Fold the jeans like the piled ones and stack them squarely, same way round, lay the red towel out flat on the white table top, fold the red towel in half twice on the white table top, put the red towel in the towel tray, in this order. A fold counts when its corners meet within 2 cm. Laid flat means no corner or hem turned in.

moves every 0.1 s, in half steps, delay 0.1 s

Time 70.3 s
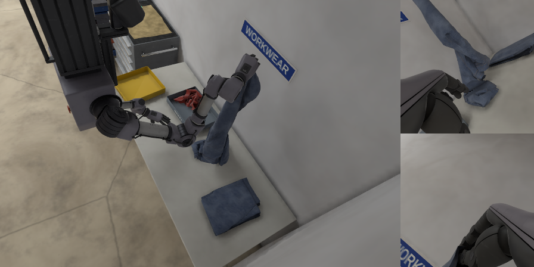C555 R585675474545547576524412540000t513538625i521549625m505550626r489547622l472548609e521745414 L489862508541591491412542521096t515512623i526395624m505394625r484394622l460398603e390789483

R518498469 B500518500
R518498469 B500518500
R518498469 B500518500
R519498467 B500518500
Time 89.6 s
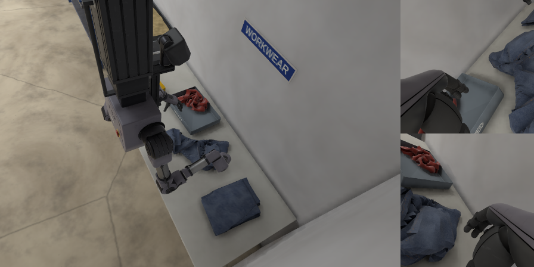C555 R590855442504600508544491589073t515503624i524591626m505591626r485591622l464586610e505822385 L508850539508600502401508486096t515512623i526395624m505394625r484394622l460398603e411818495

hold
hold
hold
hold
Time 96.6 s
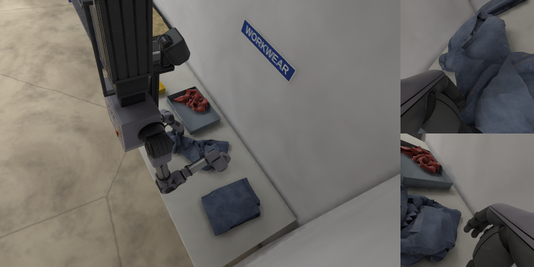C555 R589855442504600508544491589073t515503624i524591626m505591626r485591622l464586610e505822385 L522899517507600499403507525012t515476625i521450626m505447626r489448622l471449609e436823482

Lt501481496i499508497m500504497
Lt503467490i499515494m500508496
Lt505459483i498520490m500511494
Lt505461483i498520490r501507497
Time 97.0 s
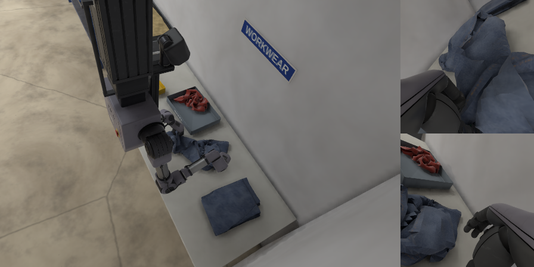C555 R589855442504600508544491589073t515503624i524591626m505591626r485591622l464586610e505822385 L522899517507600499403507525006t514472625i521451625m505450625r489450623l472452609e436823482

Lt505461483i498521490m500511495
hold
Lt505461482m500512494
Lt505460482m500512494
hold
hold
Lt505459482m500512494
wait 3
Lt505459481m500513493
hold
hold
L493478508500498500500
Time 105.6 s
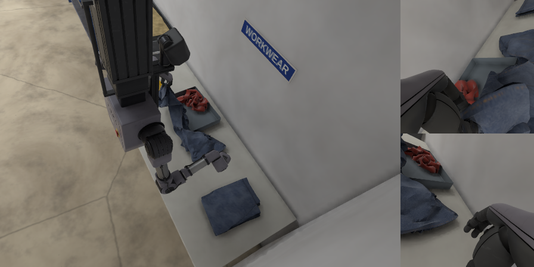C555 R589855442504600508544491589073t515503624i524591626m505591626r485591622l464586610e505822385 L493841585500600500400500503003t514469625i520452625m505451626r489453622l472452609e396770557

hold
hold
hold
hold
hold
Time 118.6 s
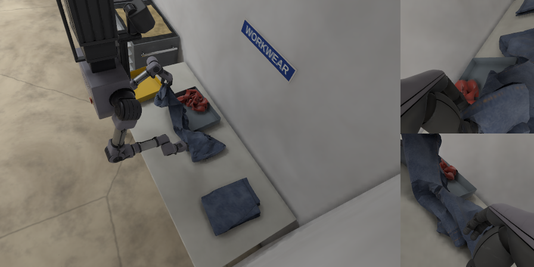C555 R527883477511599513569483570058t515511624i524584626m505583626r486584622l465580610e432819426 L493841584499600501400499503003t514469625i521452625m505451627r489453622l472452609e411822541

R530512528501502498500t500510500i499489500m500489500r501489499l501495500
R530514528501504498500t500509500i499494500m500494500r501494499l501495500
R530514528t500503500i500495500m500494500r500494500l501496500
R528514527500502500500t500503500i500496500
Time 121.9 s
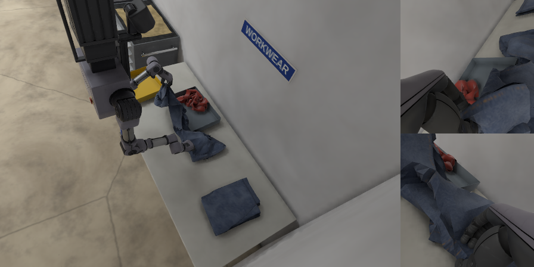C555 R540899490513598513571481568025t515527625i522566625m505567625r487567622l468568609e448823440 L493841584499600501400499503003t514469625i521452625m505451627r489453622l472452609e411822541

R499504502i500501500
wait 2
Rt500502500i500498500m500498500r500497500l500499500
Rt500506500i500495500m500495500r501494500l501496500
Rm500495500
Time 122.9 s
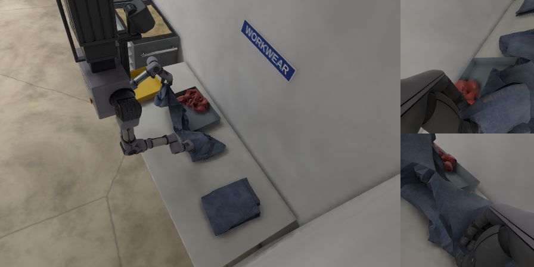C555 R540899490513598513571482568012t515534625i522561626m505561626r488559622l469562609e448823440 L493841585499600501400499503003t514469625i521452625m505451627r489453622l472452609e411822541

Rt500505500i499494500m500494500r501494499l501496500
Rt500505500i499493500m500494500r501494500l501496500
Rt500506500i499492499m500494500l501496500
Rt500506500i499492498m500494500r500495500l501496500
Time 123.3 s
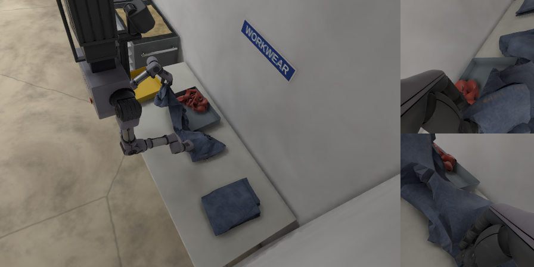C555 R540899490513598513571482568000t515540625i521555627m505553626r489551622l470557609e448823440 L493841585499600501400499503003t514469625i521452625m505451627r489453622l472452609e411822541

Rt500506499m500495499l501495500
Rt502516494i499490496m500495497l501494500
Rt504529486i499483492m500492495l501495500
R498490496t506538479i498477489m500489494
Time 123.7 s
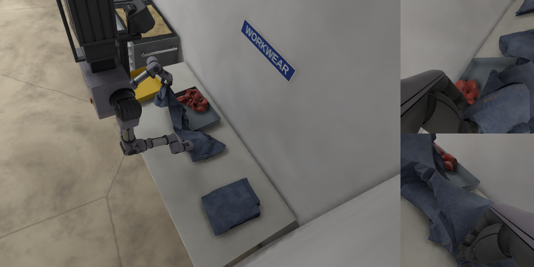C555 R540900490513598513571482568000t514543625i521550626m505548625r489547622l471551609e448823440 L493841585499600501400499503003t514469625i521452625m505451627r489453622l472452609e411822541

R495470488501496498500
R495454481501494498500t507533481
R497450477501494498500m500489494
R498450478504494498500
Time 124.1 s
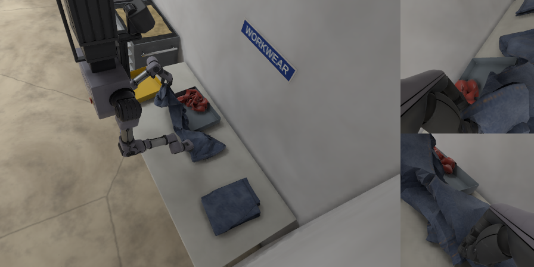C555 R539894488513598513569481569000t512548623i520547625m505549626r489547622l472548609e446823437 L493841585499600501400499503003t514469625i521452625m505451627r489453622l472452609e411822541

R497450480504494498500
R498450478504494498500
R500452479503494499500t503495501i500503501m500502500r500504500l499504500
R502450480503494499500
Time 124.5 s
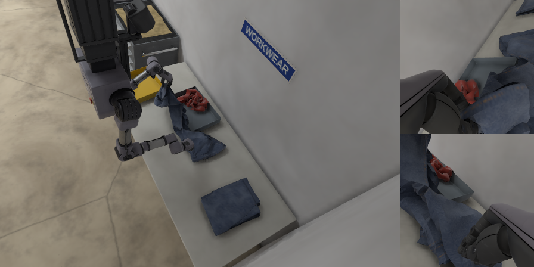C555 R538883483514598516566478572000t512548623i520547625m505549625r489547622l472548609e443822430 L493841585499600501400499503003t514469625i521452625m505451627r489453622l472452609e411822541

R502448480504496498500t502497501
R502448480504496498500t502511496i499493497m500498499
R501452478504494498500t503517494i499490496m500496498
R503462483t503515494i499491496
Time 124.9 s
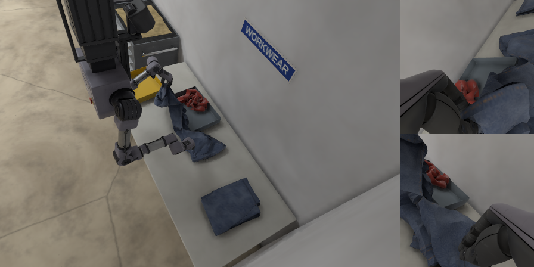C555 R538871478515597519563476574000t513545624i521551626m505550625r489550622l471552609e443820419 L493841585499600501400499503003t514469625i521452625m505451627r489453622l472452609e411822541

R502482492t504515494
Rt503507498i500495498m500498499
Rt503510496i499493497m500497498
Rt503510496
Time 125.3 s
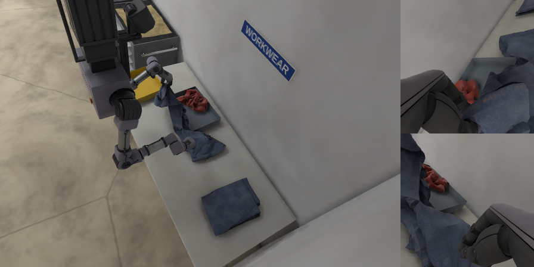C555 R539868477516597520562475575000t513546624i521552626m505550625r489550622l471552609e443820417 L493841585499600501400499503003t514469625i521452625m505451627r489453622l472452609e411822541

Rt503510496
R499500502t504521490i499486494m500494497
Rt505523489i499485494m500493497
Rt505523489
Rt505519491i499487494
Rt504514494i499489495m500495497
hold
Rt504518492i499487495m500494497
Rt505521490i499486494m500493496
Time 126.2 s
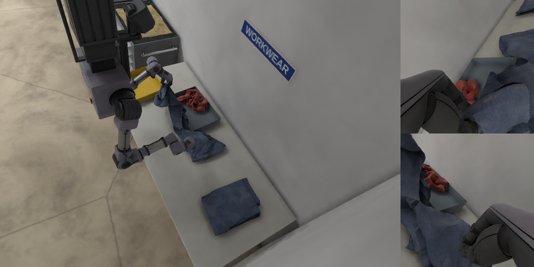C555 R539868477516597520562475575000t513547623i521552626m505551625r489550622l471552609e443820417 L493841585499600501400499503003t514469625i521452625m505451627r489453622l472452609e411822541

Rt505519491
Rt504517493i499488495m500494497
Rt505519491i499487494
Rt505518492
Rt504512495i499490496m500495498
Rt504518492i499488495m500494497
Rt504517492
Rt504512495i499490496m500495497
hold
Rt504517493i499487495m500494497
Rt504519491i499486494m500493497
Rt504514494i499489495m500495497
Rt503508497i499492497m500496498
Rt504511495i499491496m500495497
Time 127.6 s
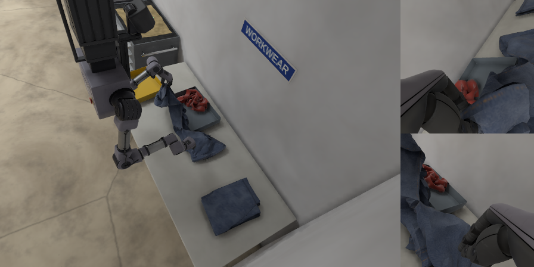C555 R539868477516597520562475575000t513548623i521552626m505551626r489550622l471552609e443820417 L493841585499600501400499503003t514469625i521452625m505451627r489453622l472452609e411822541

R499504502t504512495r500501500
R496516511496504502500t503502498i500499499m500503499r499507501l499506501
R494530519493506505500t502485501i501512500m500513500r499514501l498511501
R492536526492506507500t502477501i502517500m500517500r499515500l497514500
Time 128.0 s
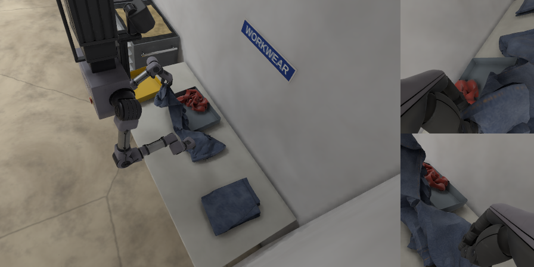C555 R538870478515597518563477574000t514547623i521554626m505553625r489555622l470556610e442820419 L493841584499600501400499503003t514469625i521452625m505451627r489453622l472452609e411822541

R493534524491506508500t501478502i501514500
R494534522491508508500t500487501i501509500m500509500r499508499l499506499
R493536524492508507500m500504500l499506500
R494534522492506507500
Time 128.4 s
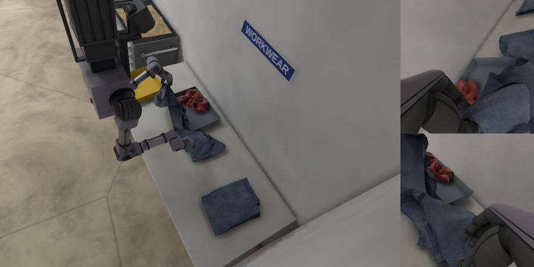C555 R537878482510599511568485572031t515524625i522570626m505570625r487569622l468568609e442822430 L493841585499600501400499503003t514469625i521452625m505451627r489453622l472452609e411822541

R493532521492506507500
R495532520493506505500
R495536518495506504500
R499538511
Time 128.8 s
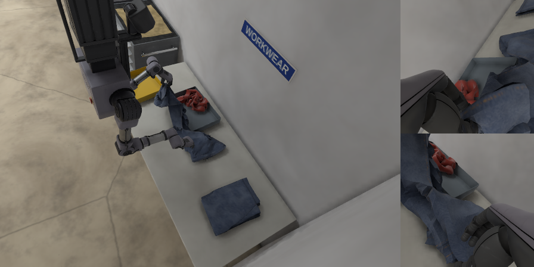C555 R535885487505600506572492569033t515523625i523571626m505571625r487571621l467572610e442822439 L493841585499600501400499503003t514469625i521452625m505451627r489453622l472452609e411822541

R501540507
R502542505
R501534507
R500520504
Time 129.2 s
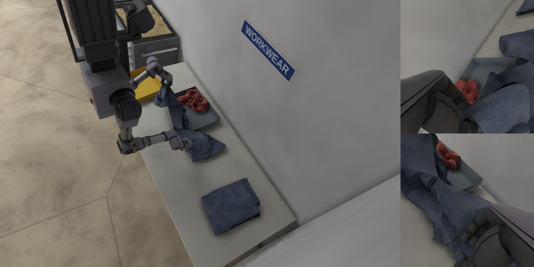C555 R535894488505600505572493569033t515523625i523571626m505571625r487571621l467572610e444822441 L493841585499600501400499503003t514469625i521452625m505451627r489453622l472452609e411822541

hold
hold
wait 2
R500504500
R500508500
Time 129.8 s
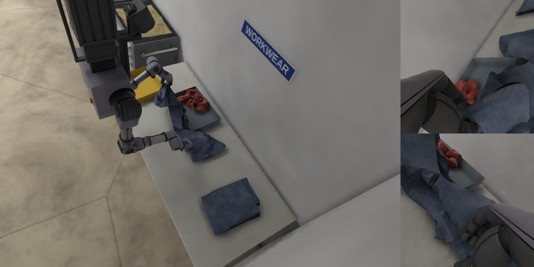C555 R535895488505600505572493569033t515523625i523571626m505571625r487571621l467572610e445822442 L493841585499600501400499503003t514469625i521452625m505451627r489453622l472452609e411822541

R502510501
R500512500
R500512500
R500512500
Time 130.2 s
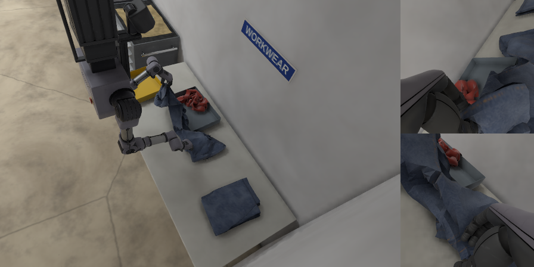C555 R535897488505600505572493569033t515523625i523571626m505571625r487571621l467572610e445823442 L493841585499600501400499503003t514469625i521452625m505451627r489453622l472452609e411822541

R500512500
R500512500
R499512502
R499512502
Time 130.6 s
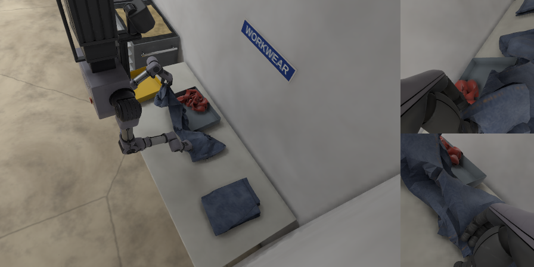C555 R535899488505600505572493569033t515523625i523571626m505571625r487571621l467572610e446823442 L493841585499600501400499503003t514469625i521452625m505451627r489453622l472452609e411822541

R499514502
R500514500i500501500
R498498499
Rm500501501
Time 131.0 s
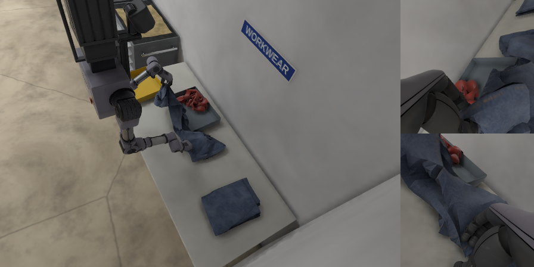C555 R536901489506600506572492569032t515523625i523570625m505570625r487571621l467572610e447823442 L493841585499600501400499503003t514469625i521452625m505451627r489453622l472452609e411822541

hold
hold
R499502502
hold
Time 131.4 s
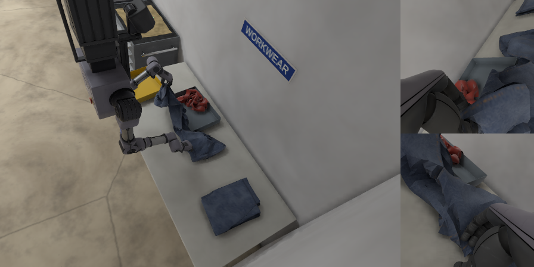C555 R536900488505600505572492569034t515523625i523571625m505571625r487571621l467572610e447823442 L493841584499600501400499503003t514469625i521452625m505451627r489453622l472452609e411822541

Rt500503500i500498500m500498500r500499500l500499500
Rt500506500i500495500m500495500r500496500l501496500
Rt500506500m500495500
Rt500505500i499495500m500495500r500496500l501495500
Rt500505500i499494500m500495500r500496500l501494500
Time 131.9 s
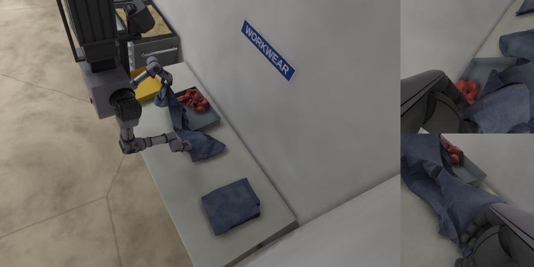C555 R536900488505600506572492569023t515529625i522567626m505566625r487567621l468568610e447823442 L493841585499600501400499503003t514469625i521452625m505451627r489453622l472452609e411822541

Rt500505500i499494500m500495500r500496500l501494500
Rt500505500i499493500m500495500r500496500l501494500
Rt500505500i499493500m500495500r500496500l501493499
Rt500505500i499493500m500495500r500496500l501493499
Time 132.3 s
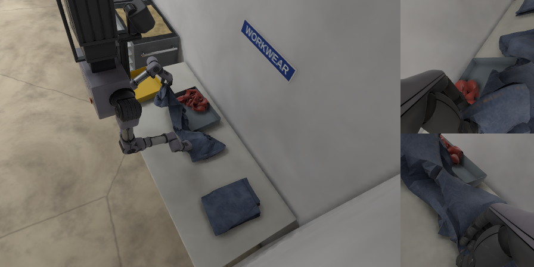C555 R536900488505600505572492569012t515534625i522561626m505561626r488562621l469561610e447823442 L493841585499600501400499503003t514469625i521452625m505451627r489453622l472452609e411822541

Rt500505500i499492499m500494500r500496500l501494500
Rt500505500i499492499m500494500r500496500l501496500
R500502500t500505500i499493499m500494500r500496500l501496500
Rt500506500i500494499m500494500r500496500l501495500
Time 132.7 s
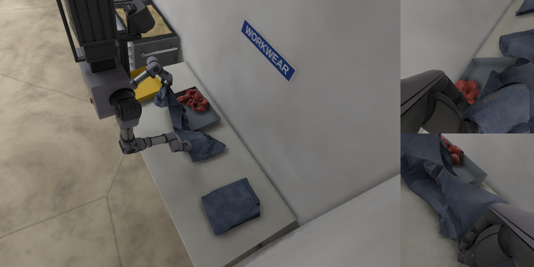C555 R535901488505600505572493569000t515540625i521552626m505554626r488557621l471554609e447823442 L493841585499600501400499503003t514469625i521452625m505451627r489453622l472452609e411822541

R502502501t500506500m500494500r500496500l501495500
Rt500506499i500496499m500498500r500495500
Rt502515495i499491497m500496498r501493500
Rt503527488i499485493m500492495
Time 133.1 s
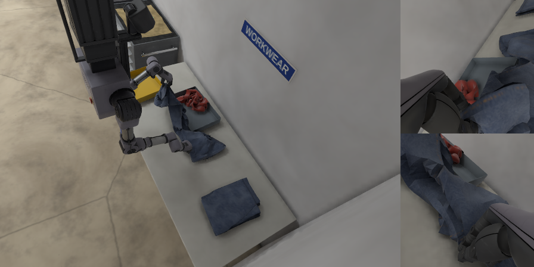C555 R536901488505600505572493569000t514541626i521551626m505550626r489552622l472548609e447823442 L493841585499600501400499503003t514469625i521452625m505451627r489453622l472452609e411822541

Rt506538480i498478490m500489494
R498486496501498498500t506539479i498477489m500488494
R497464489506496494500r500499500
R495450484508494493500
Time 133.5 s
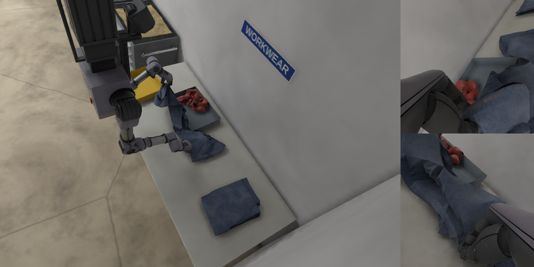C555 R535899488506600506572491569000t513545624i521549625m505550626r489547621l472548609e446823442 L493841585499600501400499503003t514469625i521452625m505451627r489453622l472452609e411822541

R496448482508494493500t508536480
R498448483508494493500
R502448480507494492500
R504448477506494494500t503498500i500502500m500500498r500504500l499504500
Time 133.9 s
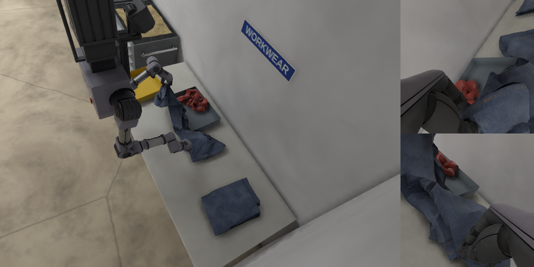C555 R535888484511599512568484572000t512546624i521549625m505550627r489547622l472548609e441822435 L493841585499600501400499503003t514469625i521452625m505451627r489453622l472452609e411822541

R504448477506494494500
R504448477506496497500m500500499
R502450476506496497500t502514495i499491497m500496498
R504450477505494496500t505532484i499482492m500491496
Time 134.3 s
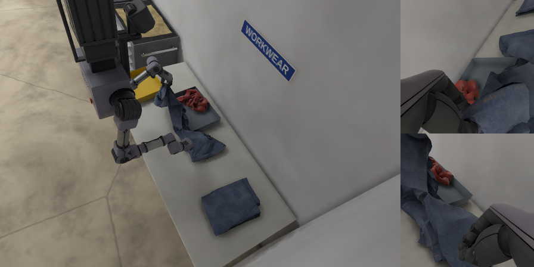C555 R536876479514598517565478573000t514542625i521552626m505551625r489550622l471552609e440821426 L493841585499600501400499503003t514469625i521452625m505451627r489453622l472452609e411822541

R504452477505494496500t504527487i499484493m500493496
R503464483504496498500t503517492i499489495m500495497
R499482493t504516493
Rt504520490i499486494m500493496
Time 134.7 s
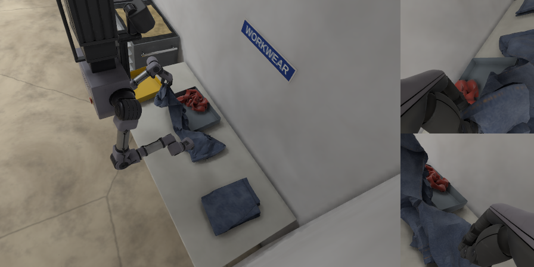C555 R536868475516597519561475575000t514546623i521552626m505551625r489551622l471552609e440819416 L493841584499600501400499503003t514469625i521452625m505451627r489453622l472452609e411822541

R501500503t505526487i499484493m500492496
Ri499483493
Rt505525488
Rt504521490i499485493m500492496
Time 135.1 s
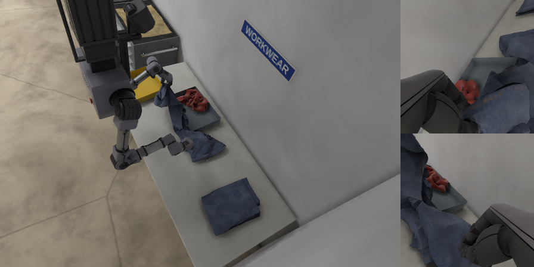C555 R536868475516597520561474575000t514547623i521552626m505551625r489551622l471552609e440819415 L493841584499600501400499503003t514469625i521452625m505451627r489453622l472452609e411822541

Rt504517493i499487495m500493497
Rt504517493i499488495m500494497
hold
Rt503510496i499492497m500496498
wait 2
Rt503517493i499488495m500494497
Rt503518492i499487495
hold
Ri499488495
Rt504516493i499488495
hold
Rt504518492
Ri499487495
hold
Ri499487495
Rt503515493i499488495
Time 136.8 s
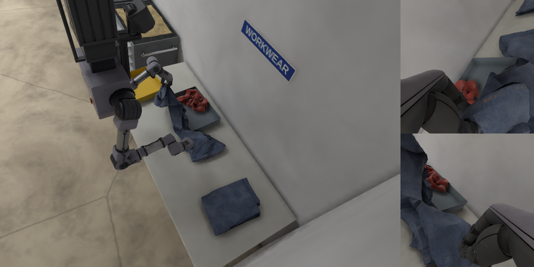C555 R536868475516597520561474575000t514546623i521552626m505551626r489551622l471552609e440819415 L493841585499600501400499503003t514469625i521452625m505451627r489453622l472452609e411822541

Rt503515494i499489495
Rt503516493i499488495
Rt504520491i499487494m500493496
R500498500t504521490i499486494 L500496500
R500490500e501490498 L500490500e500490500
R500478500t505522489i499485493m500492496e500476500 L500476500e500478500
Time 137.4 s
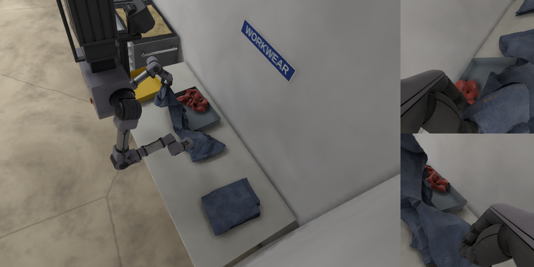C555 R536867475516597520561474575000t513547623i521552626m505551626r489551622l471552609e440819415 L493840584499600501400499503003t514469625i521452625m505451627r489453622l472452609e411822541

R499466502t505523489e500464500 L501462503e499464502
R499454502i499484493e500458500 L501452503e502458501
R499446502t505524488e501456498 L499444502e503456502
R502450501t505522489e502458497 L500446500e503458502
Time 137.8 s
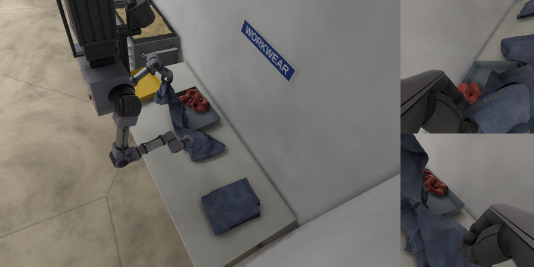C555 R536859475516597520561474575000t513548623i521552626m505552626r489551622l471552609e440812415 L493832585500600501400499503003t514469625i521452625m505451627r489453622l472452609e411816541

R500454500t504520491i499485494m500492496e501458498 L500452500e502458501
R500458500e501458498 L500456500e500458500
R500458500t504518491i499486494e501456498 L499456502e500456500
R500460500t503512495i499490496m500495497e500458500 L499458502e499456502
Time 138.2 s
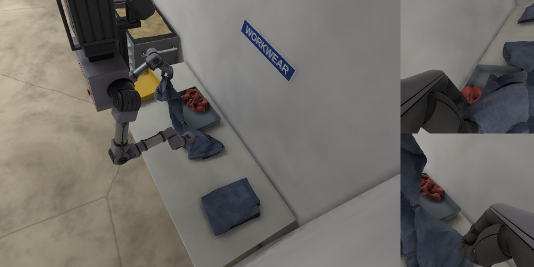C555 R536849475516597520561474575000t513547623i521552626m505552626r489551622l471552609e440803415 L493822584500600501400499503003t514469625i521451625m505451627r489453622l472452609e412807541

R501460503e500458500 L499458502e500458500
R499458502t504519491i499486494m500493496e500458500 L500456500e500458500
R500460500t504521490i499485493m500492496e500458500 L502456501e500458500
R500458500t505522489e501456498 L502456501e502456501
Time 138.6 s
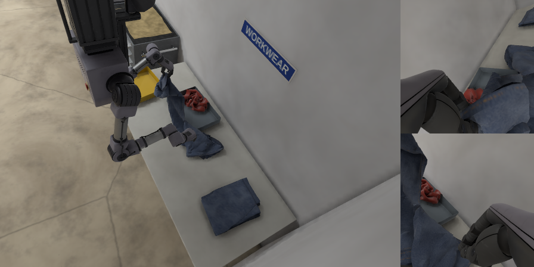C555 R536840475516597520561474575000t513547623i521552626m505552626r489551622l471552609e440795415 L493813584499600501400499503003t514469625i521451625m505451627r489453622l472452609e412798541

R500460500t505522489i499484493e500456500 L499458502e500456500
R501466503t505524488i499483493m500491496e501456503 L499466502e497456498
R499480502 L499478502
Rt505520491i499485494m500492496
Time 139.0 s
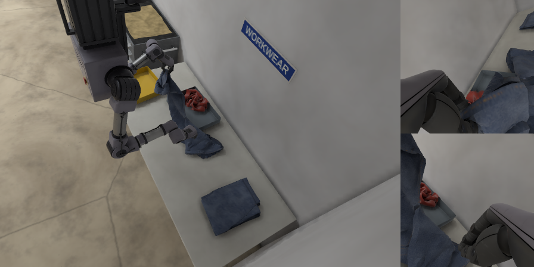C555 R536833475516597520561474575000t513548623i521552626m505552626r489551622l471552609e440784415 L493806585500600501400500503003t514469625i521451625m505451627r489453622l472452609e411787541

R500500500t504515493i499488494m500493496
Rt504514494i499489495m500493497
Rt504516493i499488495m500493497
Rt505523489i499484493m500491496
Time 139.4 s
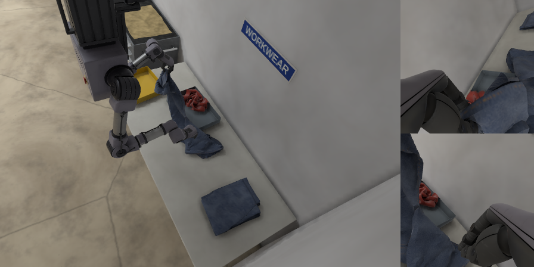C555 R536833475516597520561474575000t513547623i521552626m505552626r489551622l471552609e440785415 L493806585499600501400499503003t514469625i521451625m505451627r489453622l472452609e411788541

Rt504520491i499485494m500492496
Rt504517492i499487494m500493496 L501498503
Rt503511495i499489496m500494497 L500498504 B499499500
L501498507 B498498500
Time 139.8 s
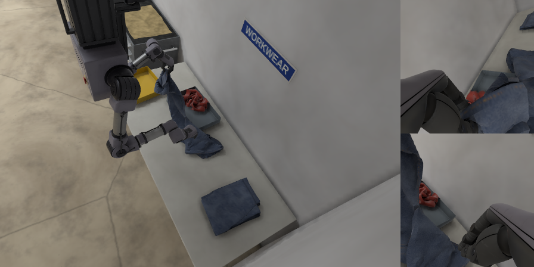C555 R536833475516597520561474575000t513548623i521552626m505552626r489551622l471552609e440784415 L493806585499600501400499503003t514469625i521451625m505451627r489453622l472452609e411788541

Rt504519491i499485494m500492496 L502498508 B497497500
Rt504519491i499486494 L504496509 B497496500
Rt504518492 L503496511 B496496500
R500500500 L502498513 B495495500
